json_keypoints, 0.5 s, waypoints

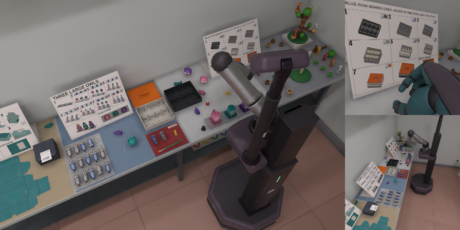R 551 -132 140, 44 17 -88, 67 -71 20, 8, tips 15 31 124, 16 63 125, 7 43 74, -9 40 66, -21 39 59. Base. Camera -516 725 1526, 54 -21 -81, -42 -90 -5
{"arm": {"points": [498.1, -152.8, 245.3, 542.0, -122.3, 136.9, 560.6, -142.1, 142.5], "thumb": [15.0, 30.6, 124.1], "index": [15.7, 63.4, 125.2], "middle": [6.7, 43.2, 73.7], "ring": [-9.5, 39.8, 66.2], "little": [-21.3, 38.8, 59.3]}, "base": [0.0, 0.0, 0.000]}

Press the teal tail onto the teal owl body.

{"arm": {"points": [583.6, -53.0, 252.1, 600.8, -25.4, 135.8, 627.6, -28.7, 142.2], "thumb": [15.2, 31.0, 124.2], "index": [15.6, 63.4, 125.1], "middle": [6.6, 43.3, 73.8], "ring": [-9.5, 39.9, 66.3], "little": [-20.7, 38.7, 58.9]}}
